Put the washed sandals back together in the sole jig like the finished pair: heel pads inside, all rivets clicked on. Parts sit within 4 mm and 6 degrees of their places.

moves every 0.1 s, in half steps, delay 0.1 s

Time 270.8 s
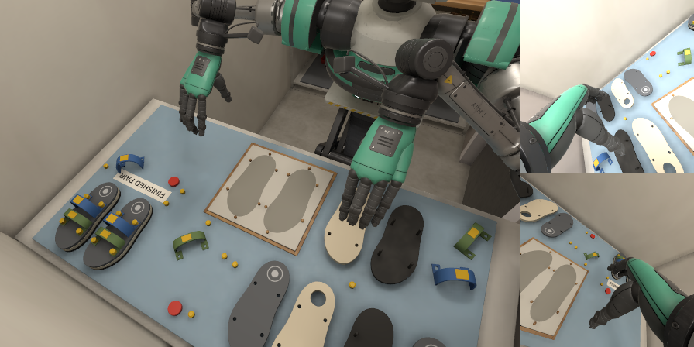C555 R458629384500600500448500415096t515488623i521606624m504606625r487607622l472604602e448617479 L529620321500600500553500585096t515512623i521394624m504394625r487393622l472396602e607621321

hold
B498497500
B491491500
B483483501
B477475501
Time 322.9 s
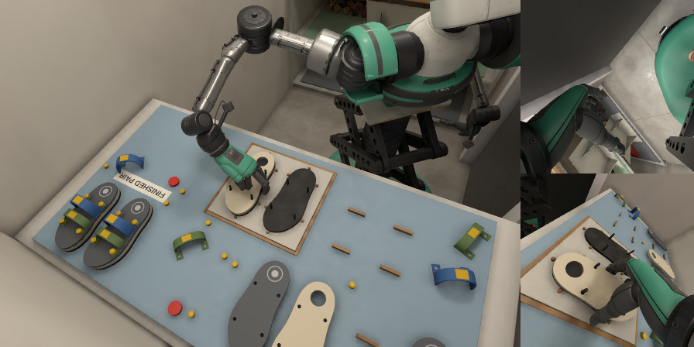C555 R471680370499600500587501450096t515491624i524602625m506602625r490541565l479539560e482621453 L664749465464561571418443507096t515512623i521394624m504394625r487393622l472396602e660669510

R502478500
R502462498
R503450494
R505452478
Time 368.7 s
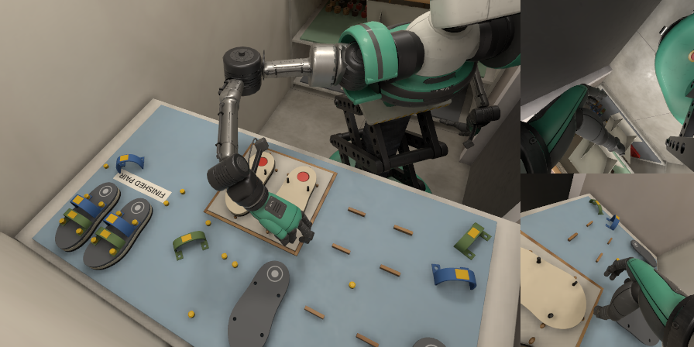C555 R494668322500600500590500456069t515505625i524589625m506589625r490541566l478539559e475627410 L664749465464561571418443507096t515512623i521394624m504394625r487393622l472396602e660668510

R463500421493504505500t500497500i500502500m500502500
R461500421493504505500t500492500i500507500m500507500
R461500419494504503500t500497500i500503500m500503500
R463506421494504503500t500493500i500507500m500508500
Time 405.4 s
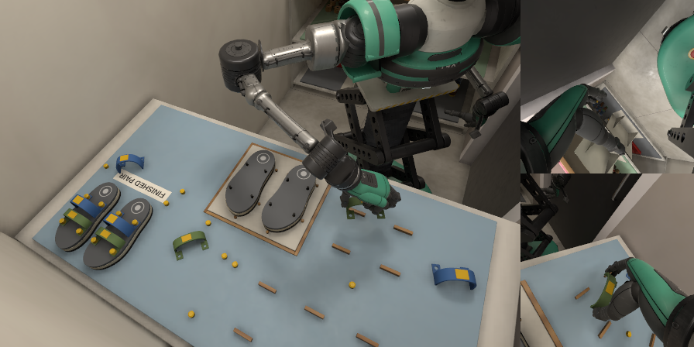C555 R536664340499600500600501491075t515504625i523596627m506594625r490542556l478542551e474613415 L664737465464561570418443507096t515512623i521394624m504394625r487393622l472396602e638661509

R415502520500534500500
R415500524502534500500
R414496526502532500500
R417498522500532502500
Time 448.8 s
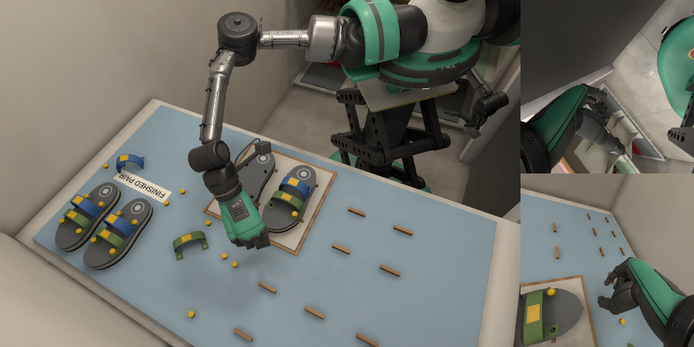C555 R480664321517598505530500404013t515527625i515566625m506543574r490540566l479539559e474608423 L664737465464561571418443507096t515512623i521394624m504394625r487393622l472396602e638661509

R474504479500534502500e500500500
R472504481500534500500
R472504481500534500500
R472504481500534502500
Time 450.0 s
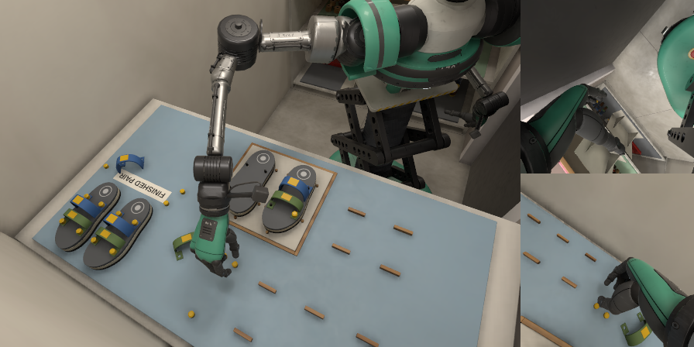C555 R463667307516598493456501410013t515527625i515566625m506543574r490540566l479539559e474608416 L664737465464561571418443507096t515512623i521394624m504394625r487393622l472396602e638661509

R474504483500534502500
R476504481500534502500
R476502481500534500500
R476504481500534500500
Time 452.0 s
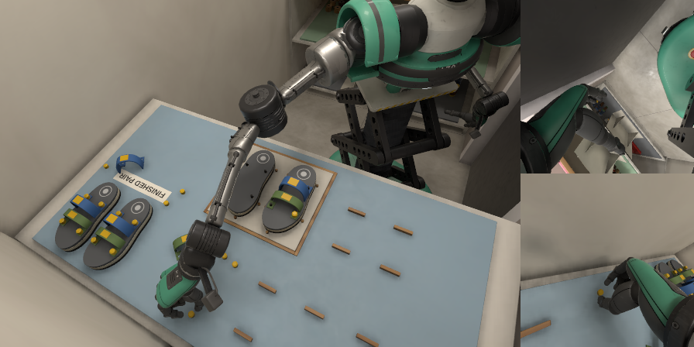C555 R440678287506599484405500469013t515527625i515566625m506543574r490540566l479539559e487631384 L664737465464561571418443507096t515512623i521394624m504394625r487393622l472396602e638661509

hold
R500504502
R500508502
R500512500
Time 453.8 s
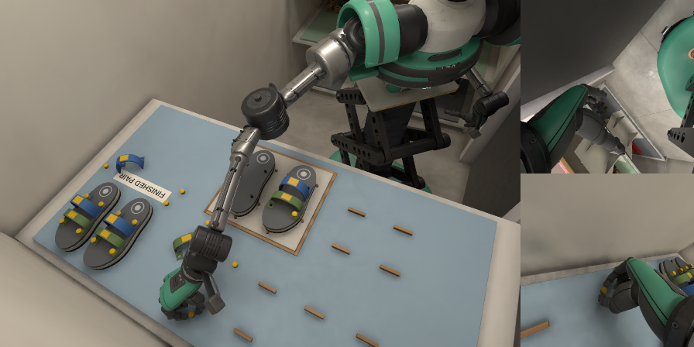C555 R440683287506599484405500469005t515532624i516561625m506543571r490540563l478539557e488633384 L664737465464561570418443507096t515512623i521394624m504394625r487393622l472396602e638661509

Ri499503501m500500502l500500502
Rt499500501i499500501m500500502l500500503
Rt499502501i500497501
Rt499504500i500496500
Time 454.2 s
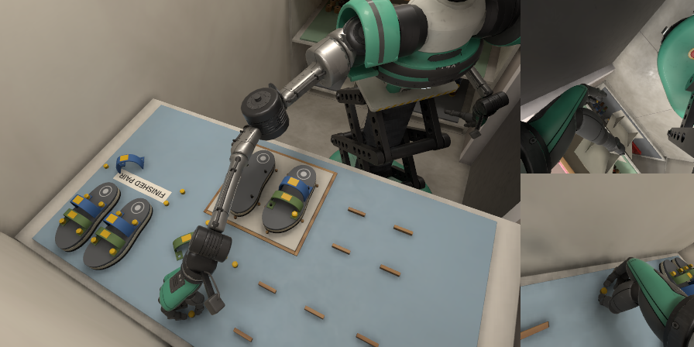C555 R440683287506598484405500469006t515532625i515563626m506543574r490540566l478539560e488633384 L664737465464561570418443507096t515512623i521394624m504394625r487393622l472396602e638661509

Rt500506500i501494500
Rt500506500i501494500
Rt500503499i500498499
Rt501507497i501494497m500500499r500500499l501500498
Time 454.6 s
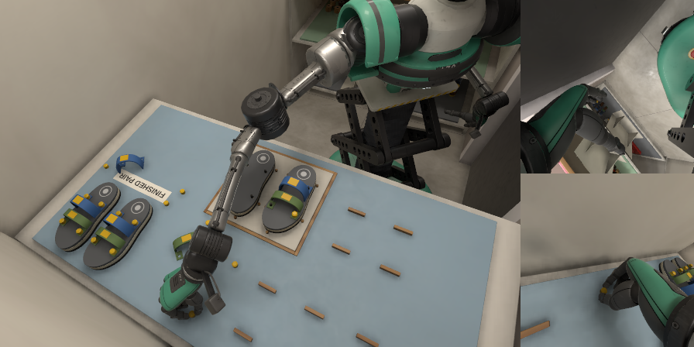C555 R440683287506598484405500469003t515533625i516559626m506543574r490540566l478539560e488632384 L664737465464561570418443507096t515512623i521394624m504394625r487393622l472396602e638661509

R498504500t500508497i501493497m500500497r500500497
R498496500t500509497i501493498l501500497
R498488500m500500497r500500497
R500482500t501507498i501494498m500500497r500500497l500500498
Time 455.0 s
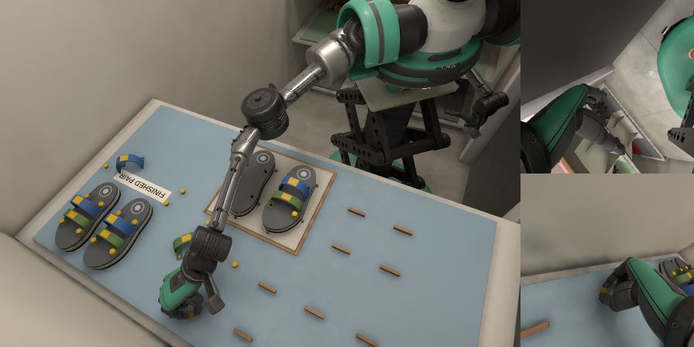C555 R439682287506599484405500469002t515534624i516559625m506543571r490540563l479539557e487632384 L664737465464561571418443507096t515512623i521394624m504394625r487393622l472396602e638661509

R500482500t501505499i501495499m500500497l500500498
R500488500m500500497r500501498
Rl500501499
hold
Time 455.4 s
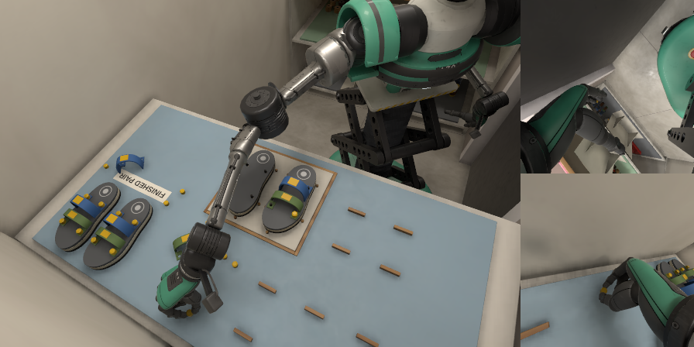C555 R439680287506599484405500469002t515534624i516559626m506544567r490541560l479540555e487632384 L664737465464561571418443507096t515512623i521394624m504394625r487393622l472396602e638661509

hold
R507482507
R516466516
R521452529500498500500
R526450533500496500500
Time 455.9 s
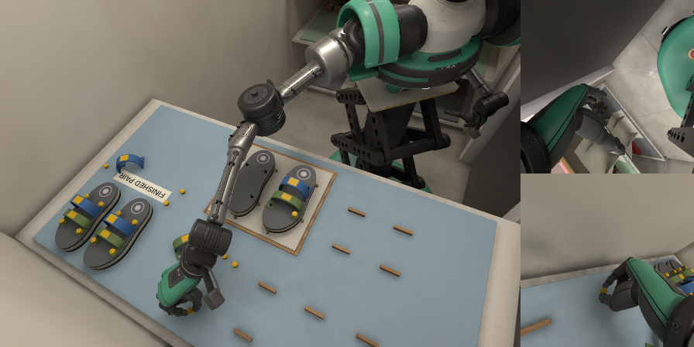C555 R442675289505598484405500469002t515534624i516559626m506544567r490541560l479540555e483629389 L664737465464561571418443507096t515512623i521394624m504394625r487393622l472396602e638661509

R524462533500484500500
R522480531502472498500t501506499i500494498
R521492529502466498500t501507498i501493497l500500499
R521496527500466498500m500501499r500501499
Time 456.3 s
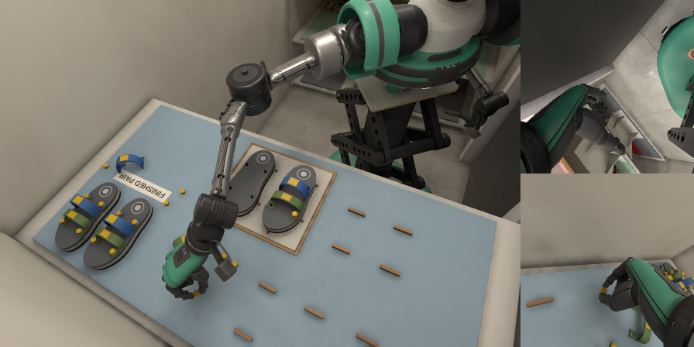C555 R447668296507599485410500456002t515534625i516559626m506544567r490541560l479540555e477621400 L664737465464561571418443507096t515512623i521394624m504394625r487393622l472396602e638661509

R519498526500466498500t501508498i501493498m500501498r500501498l500501498
R517498526500466498500
R517498524500466500500
R517496522500466500500m500500499r500500499
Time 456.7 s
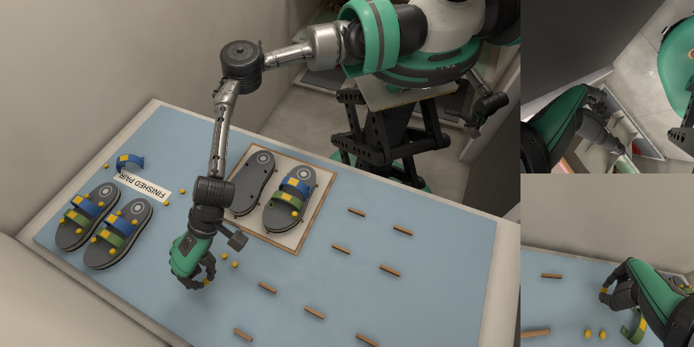C555 R451668301511599487424500435002t515535625i516559626m507545565r490542558l478541553e475612409 L664737465464561571418443507096t515512623i521394624m504394625r487393622l472396602e638661509

R517496522500466498500
R517496524500466498500
R519496526500466500500
R519496524500466500500
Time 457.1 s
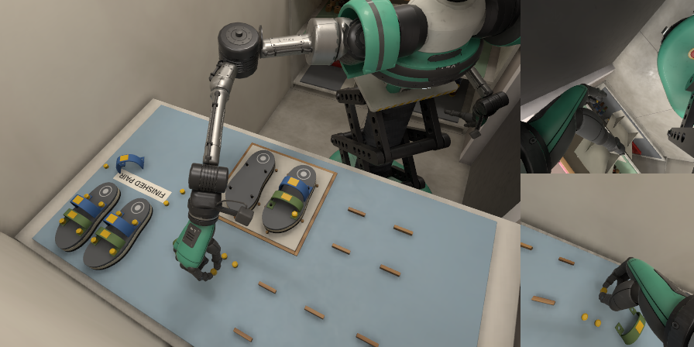C555 R455668306514599490442500418002t515535625i516559626m507545565r490542558l478541552e475607415 L664737465464561571418443507096t515512623i521394624m504394625r487393622l472396602e638661509

R519498524500466498500t501507498
R519498522500466498500t501506498i501494498
R519496524500466500500t501505498m500500501r500500501l500499501
R519496526500466500500t501505499i501495499m500499502
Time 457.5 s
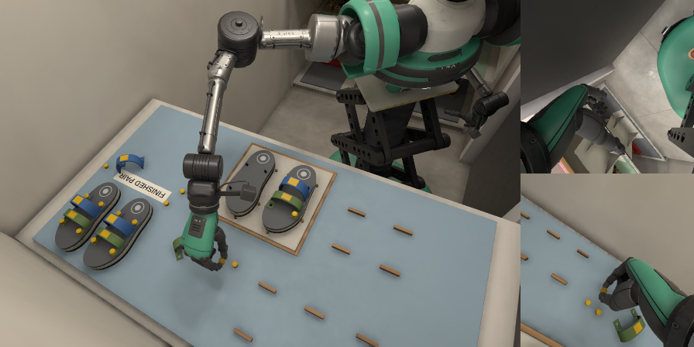C555 R459667311516599494465500406002t515534625i516559626m507545565r490542558l478541553e474605420 L664737465464561571418443507096t515512623i521394624m504394625r487393622l472396602e638661509

R519498526500466500500r500500502
R521500525500464500500m500500502l501500501
R521500525502464498500
R519498524502466498500
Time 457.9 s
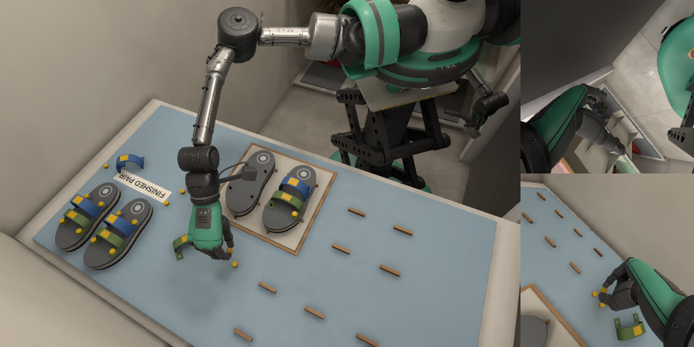C555 R464667317517599498490500401002t516534625i516559626m507544567r490542560l479540554e474606423 L664737465464561571418443507096t515512623i521394624m504394625r487393622l472396602e638661509

R519498524500466500500
R521498525500466500500
R521498525500466500500
R521498523500466500500
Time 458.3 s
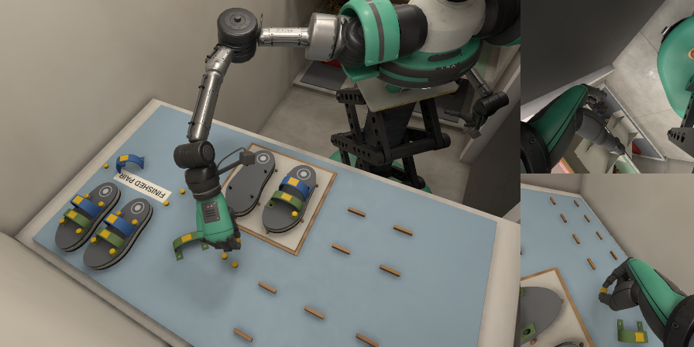C555 R468666323517599503515500401002t516534625i516559626m507544568r490542560l479541554e474607425 L664737465464561571418443507096t515512623i521394624m504394625r487393622l472396602e638661509

R521496523500466498500
R521496525502466498500
R519496524502466500500
R519496526500466500500
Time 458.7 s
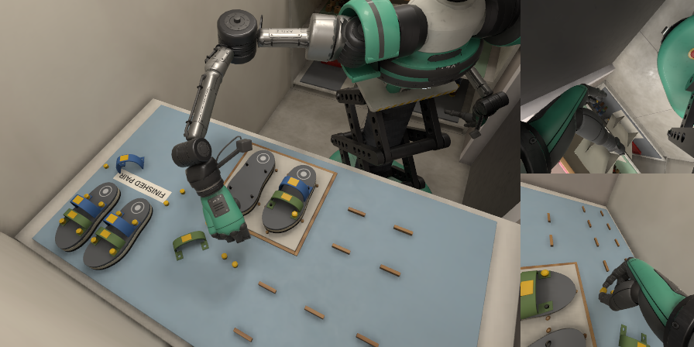C555 R472666328515599507539500408002t516534625i516559626m507544568r490542560l479541554e473608426 L664737465464561571418443507096t515512623i521394624m504394625r487393622l472396602e638661509

R521496527500468498500
R521498527500468500500
R521500525502466500500
R519500524502466500500
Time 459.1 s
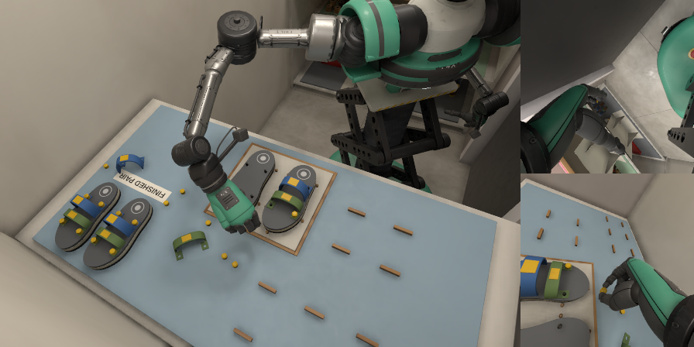C555 R477665334513599510560500420002t516534625i516559626m507544568r490542560l479541554e473609426 L664737465464561571418443507096t515512623i521394624m504394625r487393622l472396602e638661509

R519500524500468498500
R521502527500474498500
R520506533502484500500
R520512535
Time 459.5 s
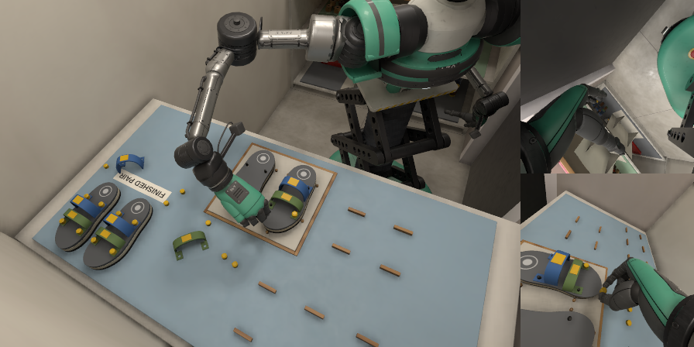C555 R481666339511599513576500435002t516534625i516559626m507544568r490542560l479541554e473609428 L664737465464561571418443507096t515512623i521394624m504394625r487393622l472396602e638661509

R517512528
R510510519
R505504509
hold
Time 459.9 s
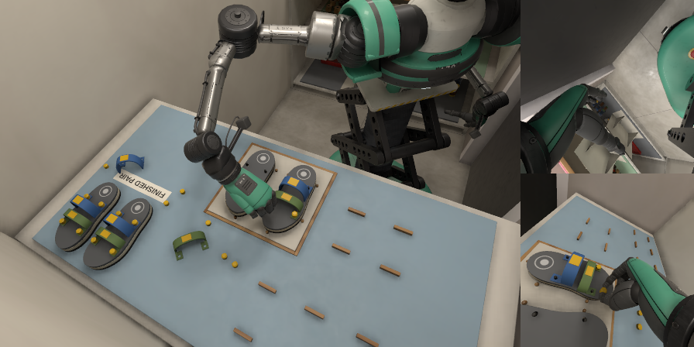C555 R484668345510599514577501436002t516534625i516559626m507544568r490542560l479541554e474608432 L664737465464561570418443507096t515512623i521394624m504394625r487393622l472396602e638661509

R500500500
hold
hold
R503500504
R507502507
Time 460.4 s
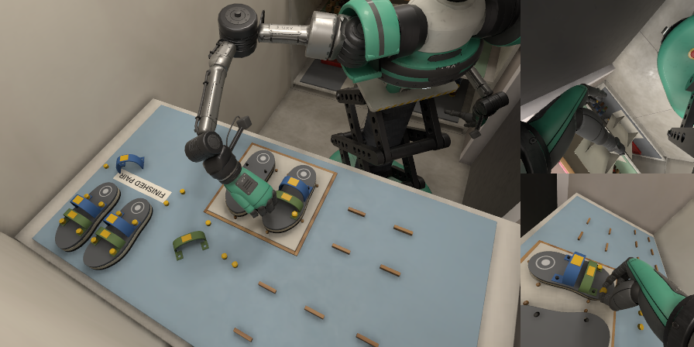C555 R484668345511598514577501436002t516534625i516559626m507544568r490542560l479541554e474607432 L664737465464561571418443507096t515512623i521394624m504394625r487393622l472396602e638661509

R509506511
R510508513
R507510511
R505510507
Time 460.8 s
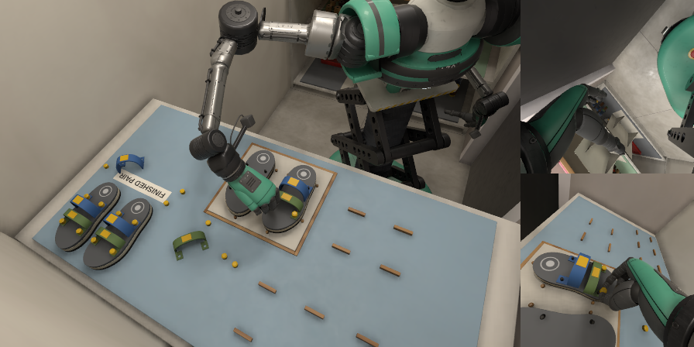C555 R486670348511599514577501436002t516534625i516559626m507544568r490542560l479541554e474607434 L664737465464561571418443507096t515512623i521394624m504394625r487393622l472396602e638661509

R504508502
R502506500
hold
hold
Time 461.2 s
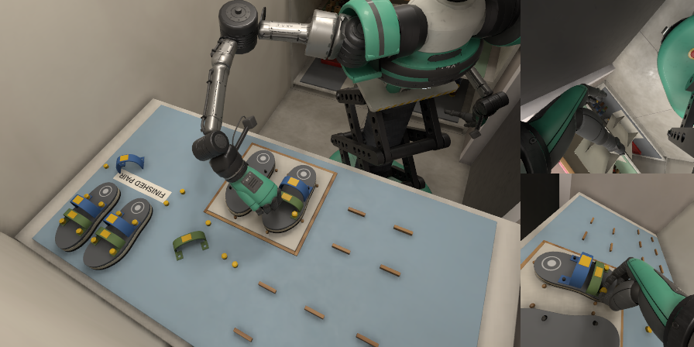C555 R487672348511598514577501436002t516534625i516559626m507544568r490542560l479541554e474607434 L664737465464561571418443507096t515512623i521394624m504394625r487393622l472396602e638661509

hold
R500500502
hold
R500506502
R500510502
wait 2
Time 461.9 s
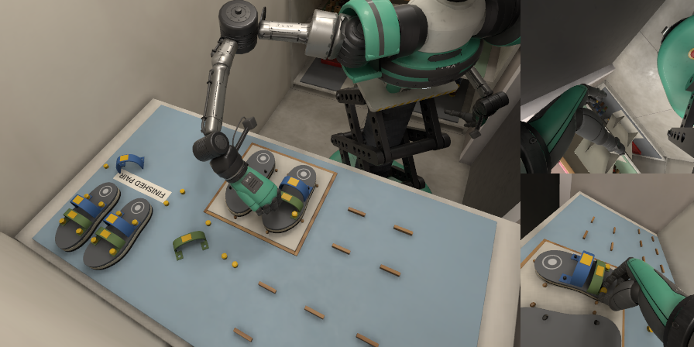C555 R486673348511599514577501436002t516534625i516559626m507544568r490542560l479541554e474607434 L664737465464561571418443507096t515512623i521394624m504394625r487393622l472396602e638661509

hold
R500504500t500508498i501490497
R498506500t501510497i502489496m500500498r500500498l500500499
R498506500t501511497i502488496m500500497l500501498
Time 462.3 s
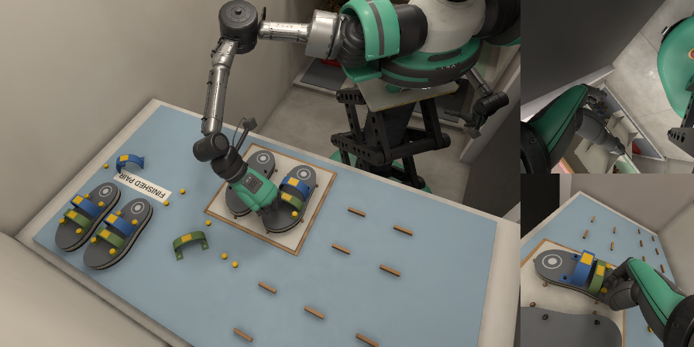C555 R486674348511599514577501436002t515534625i516558626m507544568r490542560l479541554e474607434 L664737465464561571418443507096t515512623i521394624m504394625r487393622l472396602e638661509

R500508502t501513496i502488496r500501497
R500508500t501515495i502486495m500500497l500501498
R500510500t501517494i502484494
Rt502518494i503482493
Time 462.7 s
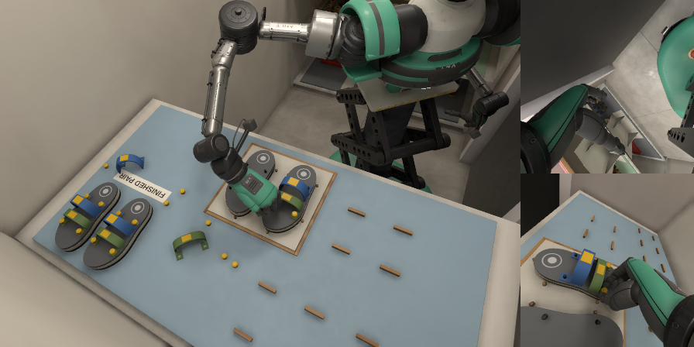C555 R486674348511599513577501436001t515535625i516558626m507545564r490543557l478542552e474607434 L664737465464561570418443507096t515512623i521394624m504394625r487393622l472396602e638661509

Rt502520493i503480492r499500499
Rt502522492i504478491
Rm500501500
hold
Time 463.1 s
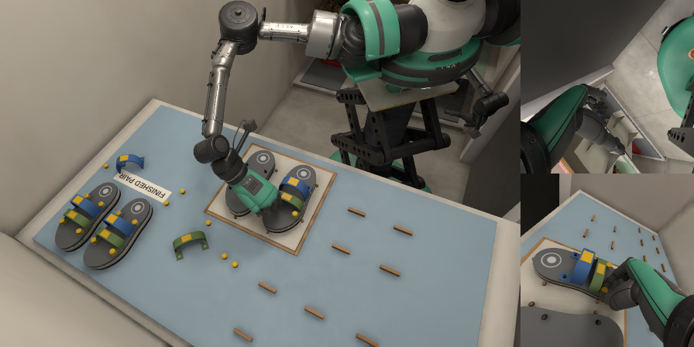C555 R486675348511599514577500436001t515535624i516557625m507545563r489543556l478542551e474607434 L664737465464561570418443507096t515512623i521394624m504394625r487393622l472396602e638661509

Rt502520493i503480492
R498500502t502516495i503484494
R498494502t501513496i502487495
R500492500t501511497i502488496
R500490500t501509497i502491497
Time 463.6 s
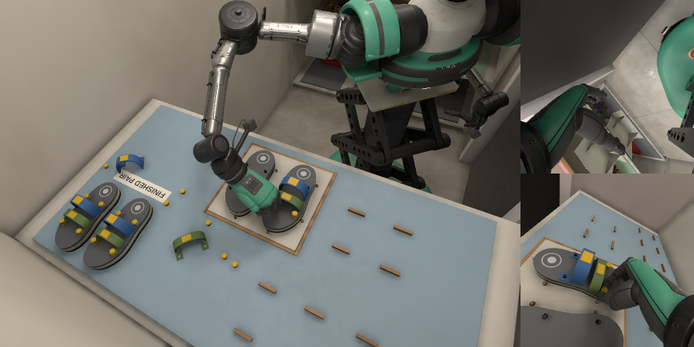C555 R486674348511598514577501436002t515535625i516558626m507545563r489543556l478542551e474607434 L664737465464561571418443507096t515512623i521394624m504394625r487393622l472396602e638661509

R500490500t501505498i501494498m500499501r500500501l500500501
R500492498m500499503r500499502l501499502
Rr500499503
Rm500499503l501499502
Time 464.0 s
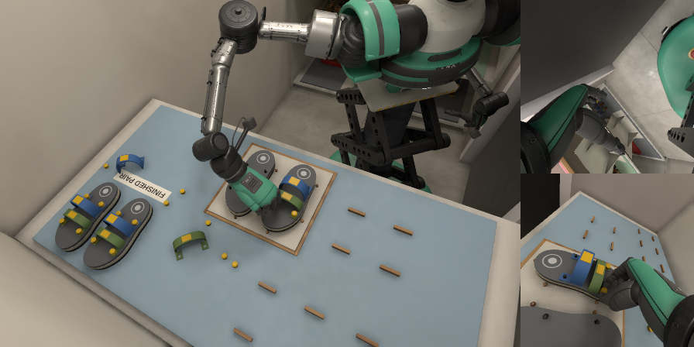C555 R486673348511598514577501436002t516534624i516558626m507544565r490542558l478541552e474607434 L664737465464561571418443507096t515512623i521394624m504394625r487393622l472396602e638661509

R500498500
hold
hold
R500502500
R502504500
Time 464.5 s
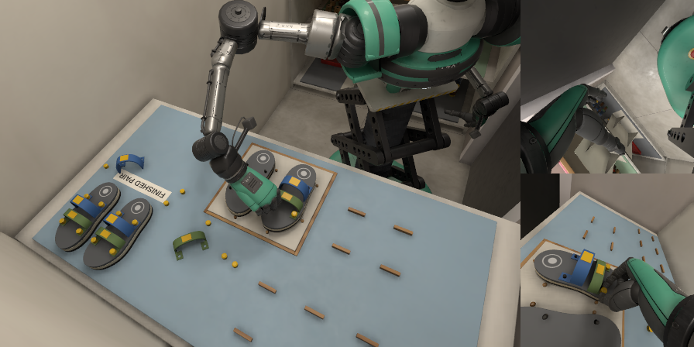C555 R486673348511598514577501436002t516534624i516558626m507543567r490542559l479540554e474607434 L664737465464561571418443507096t515512623i521394624m504394625r487393622l472396602e638661509

R502506500
R500506500
hold
hold
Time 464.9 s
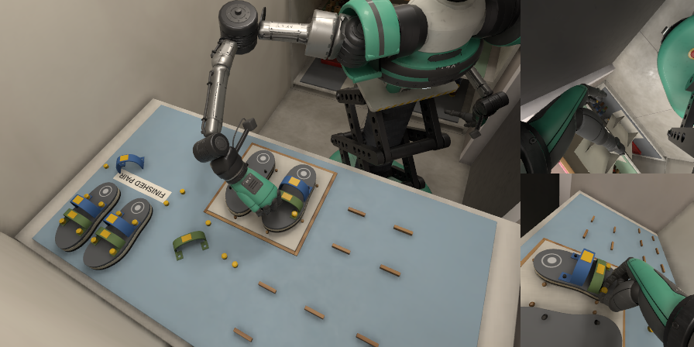C555 R486674348511599514577501436003t516533624i516559626m507544567r490542560l478540554e474607434 L664737465464561571418443507096t515512623i521394624m504394625r487393622l472396602e638661509

Rt500504499i501496499m500500501r500500501l500500501
Rt500501500i500499500m500500501r500500501
Rt500499500i500501500m500500499r500500499l500500499
Rt500499500i500501500m500500499r500500499l500500499
R500502500t500498500i500502500
Rt500497500i499503500
Rt500494500i499507500m500500501r500500501l501500501
Rt500496500i499508500m500500502r500499503l500500502
Ri499507500r500498503
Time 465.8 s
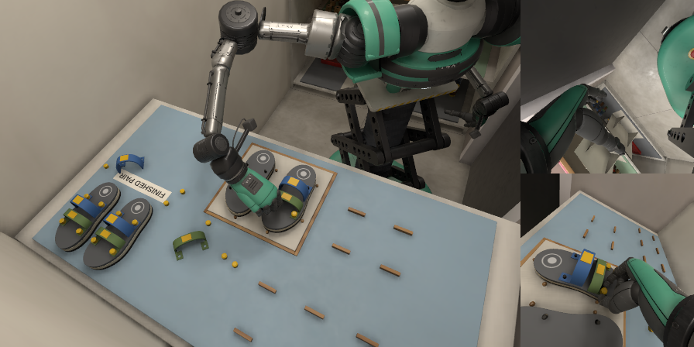C555 R486674348511598514577501436011t516528624i515565625m507543568r490541560l479540555e474607434 L664737465464561571418443507096t515512623i521394624m504394625r487393622l472396602e638661509

Ri500502500m499500502r500498503l500500502
Rm499500502r500499503
Ri500499500m500500502l500500502
Ri500499500m500500502
Rm500500502r500501502l500500502
Rm500500502l501499502
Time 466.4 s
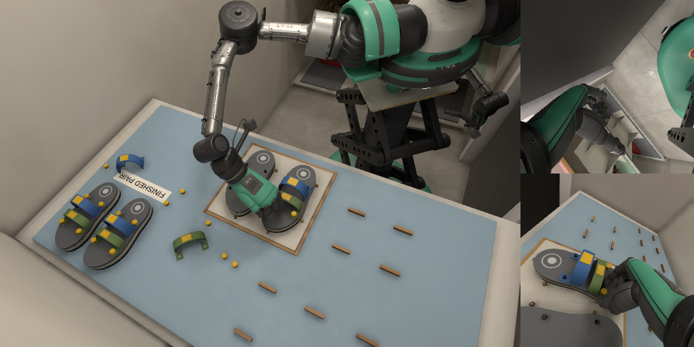C555 R486674348511598514577501436013t515527624i515567626m506543572r490540565l478540558e474607434 L664737465464561571418443507096t515512623i521394624m504394625r487393622l472396602e638661509

R500498500m500500502
R500492500m500500502
R498484500
R498470500
R494460497
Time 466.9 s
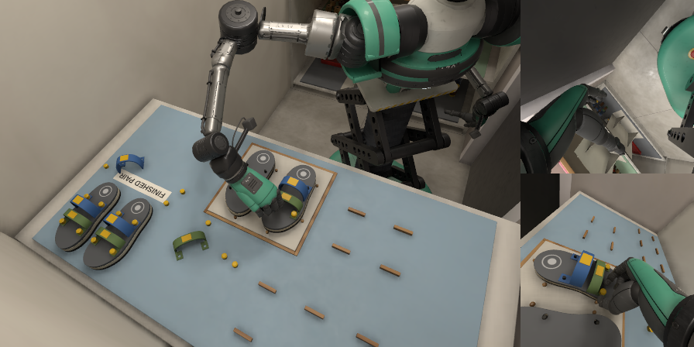C555 R486672348511598514577501436013t515527624i515567626m506543574r490540566l479539559e474607435 L664737465464561571418443507096t515512623i521394624m504394625r487393622l472396602e638661509

R487454494
R475454489498502500500t500498500i500502500
R460464481498510502500
R443474475497518506500t500497500
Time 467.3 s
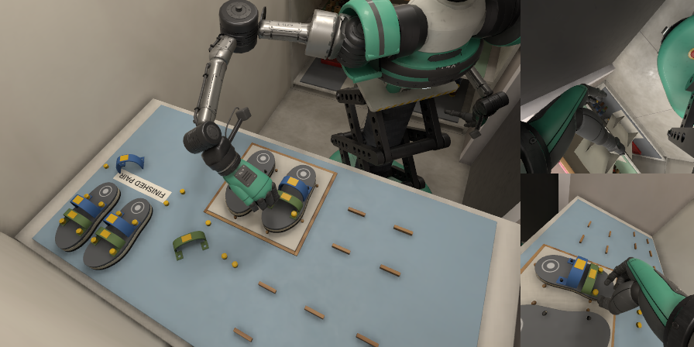C555 R482662346511599513576500435014t515526624i515568626m506543574r490540566l479539559e474606434 L664737465464561571418443507096t515512623i521394624m504394625r487393622l472396602e638661509

R428486475495522507500t500497500i500503500
R420494476495524507500i500502500
R417498474495526507500t500496500i500504500
R415498470495526507500t500498500i500502500
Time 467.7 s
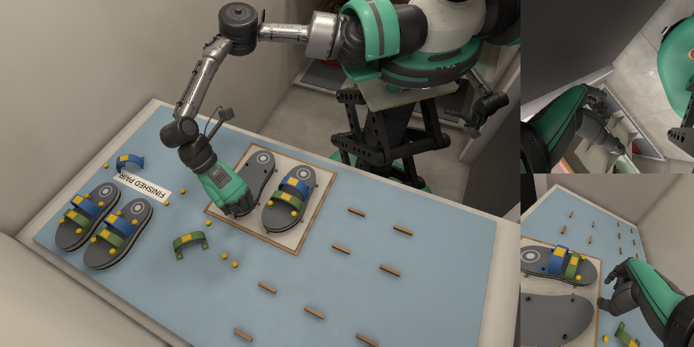C555 R466660341508599508564501423018t515523624i515571626m506543574r490540566l479539559e474607430 L664737465464561570418443507096t515512623i521394624m504394625r487393622l472396602e638661509

R413500471495526507500t500495500i500505500
R411500473495526509500t500498500i500502500
R411500471493526509500t500494500i500505500
R415500470495524509500t500498500i500501500
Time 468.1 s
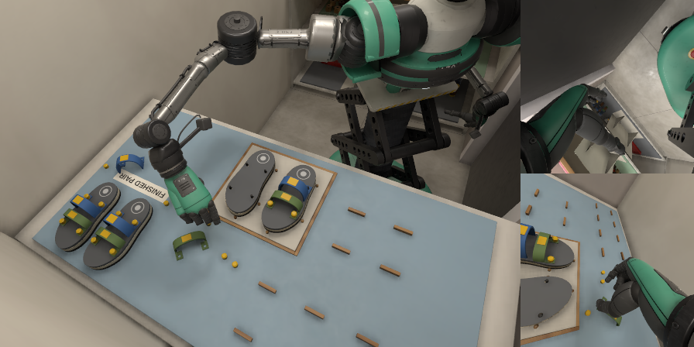C555 R447659335504600504548501412024t515519624i515575626m506543574r490540566l479539559e473610423 L664737465464561570418443507096t515512623i521394624m504394625r487393622l472396602e638661509

R433500474495520507500t500495500i500504500
R452498480497514506500t500497500
R473498491498508504500
hold
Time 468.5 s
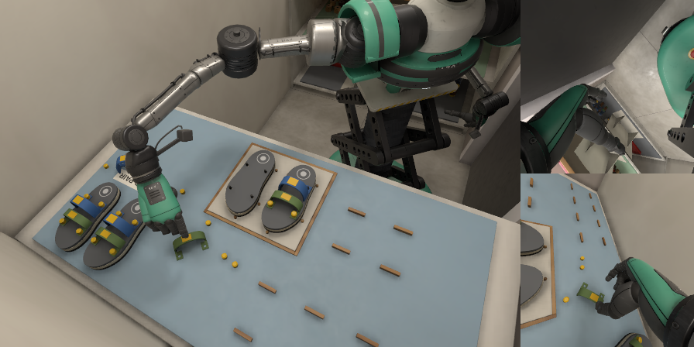C555 R434659330500600501536500407031t515515624i515579626m506543574r490540566l479539559e474613416 L664737465464561571418443507096t515512623i521394624m504394625r487393622l472396602e638661509

hold
hold
R500500498
R505500495 B500500499
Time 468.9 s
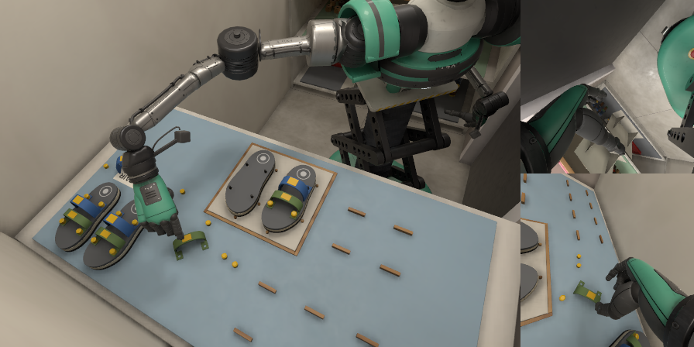C555 R434659330500600500535500406032t515514624i515579626m506543574r490540566l479539559e474613416 L664737465464561570418443507096t515512623i521394624m504394625r487393622l472396602e638661509

R509498491 B500499498
R513498490500498500500 B499497496
R520500484500496500500 B498496494
R522500481500496500500 B497495492
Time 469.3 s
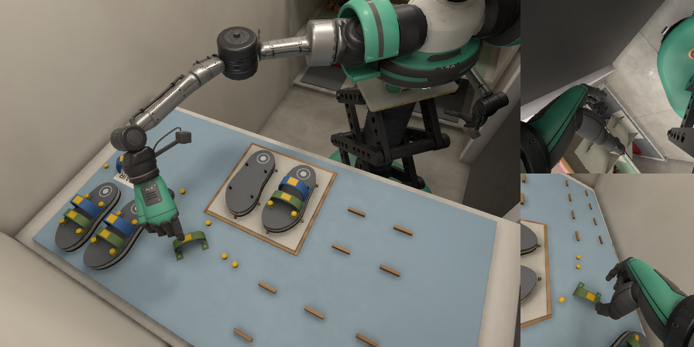C555 R434659329500600500535500406032t515514624i515579626m506543574r490540566l479539559e472613417 L664737465464561571418443508096t515512623i521394624m504394625r487393622l472396602e638661508

R529500475500496500500 B496493491
R536500472500496500500 B496492490
R540500467500496500500 B496492488
R545500463500494500500 B495491486
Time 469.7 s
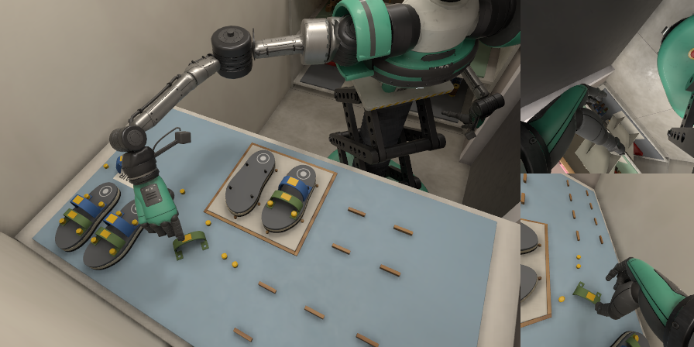C555 R434659329500600500535501406032t515514624i515579626m506543574r490540566l479539559e468613420 L661737464467561572418443510096t515512623i521394624m504394625r487393622l472396602e636661508

R549498460500494500500 B494490485
R553500458500494500500 B494489484
R556500454500492500500 B494488482
R560500451500492500500 B493487481
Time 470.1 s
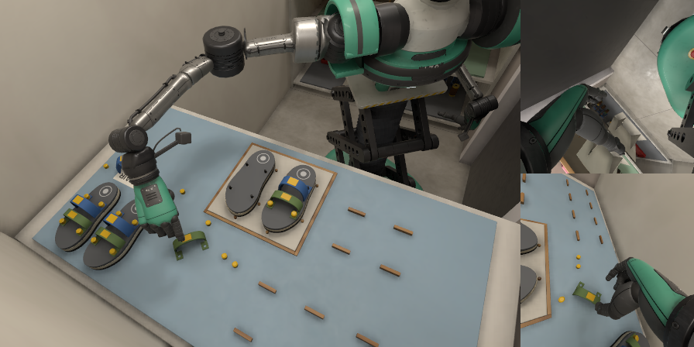C555 R434659329499600501535501406032t515514624i515579626m506543574r490540566l479539559e462615423 L656737462470561573419443514096t515512623i521394624m504394625r487393622l472396602e633661508

R564500449498492500500 B493487481
R566498450498492500500 B493486480
R569498446500492500500 B492486479
R569500442500492500500 B492485479
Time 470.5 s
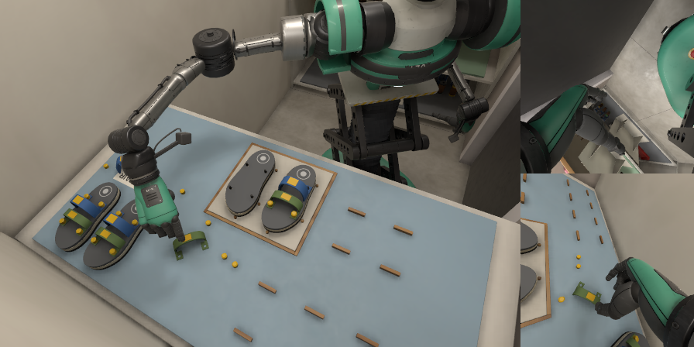C555 R434659329499600500536500407032t515514624i515579626m506543574r490540566l479539559e455618427 L650737460474561575420443519096t515512623i521394624m504394625r487393622l472396602e630661507

R571500444500490500500 B492485478
R571498444500490500500 B492485478
R571500442500492500500 B492485478
R573498442498492500500 B492485478
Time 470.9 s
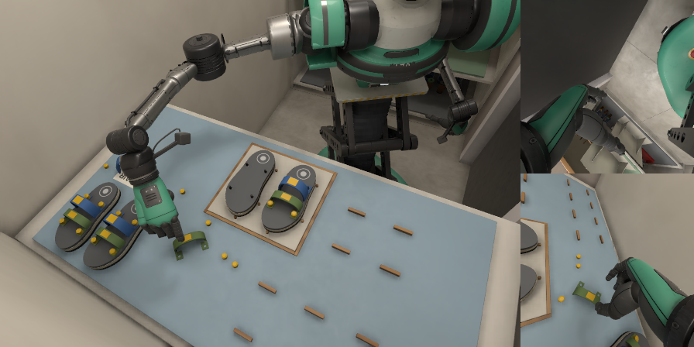C555 R434659328499600501536501407032t515514624i515579626m506543574r490540566l479539559e448622428 L644737459479561576421443524096t515512623i521394624m504394625r487393622l472396602e627661507

R573500442498492500500e514508453 B492485478
R571498444500490500500e516506452 B492485478
R569498446500492500500 B492485478
R567502446500492500500 B492486479
